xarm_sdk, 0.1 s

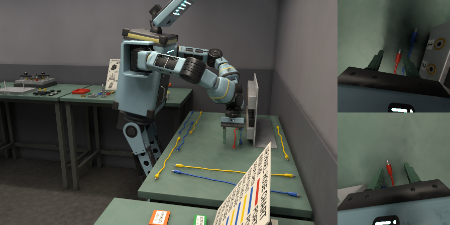R 484 -304 32, -1 -34 -94, -100 3 0, 56. L 490 137 31, 1 35 -94, 100 -3 0, 56. Base. Camera 494 -1781 577, -21 94 -26, 98 21 -1
right.set_servo_cartesian([483.9, -304.1, 32.3, 179.9, -20.0, -91.4])
right.set_gripper_position(432)
left.set_servo_cartesian([490.4, 137.3, 30.6, -180.0, -20.7, 88.5])
left.set_gripper_position(431)
base.move(0.0, 0.0, 0.0)

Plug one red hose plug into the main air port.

right.set_servo_cartesian([483.9, -303.1, 12.3, 179.9, -20.0, -91.4])
left.set_servo_cartesian([490.4, 137.4, 10.6, -180.0, -20.7, 88.5])
base.move(0.0, -0.1, 0.0)
